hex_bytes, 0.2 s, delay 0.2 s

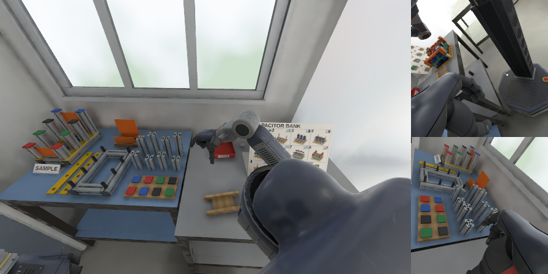R -16 408 401, -21 98 -1, -74 -15 66, 71, tips 15 -12 123, 15 105 124, 6 44 76, -10 40 66, -22 39 59. L -332 491 24, 0 100 0, -100 0 -1, 40, tips 15 -19 124, 24 -74 125, 6 -74 126, -10 -40 66, -21 -39 60. Base. Head -43 39. Camera 654, 0 63 78, 100 0 0

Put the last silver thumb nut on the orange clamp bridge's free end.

7998027EC7F17F187052D80C85D8097F779E81380080080080080080080080080080080080080080080095B800800800800800800800800800800800800800800800800800800800800
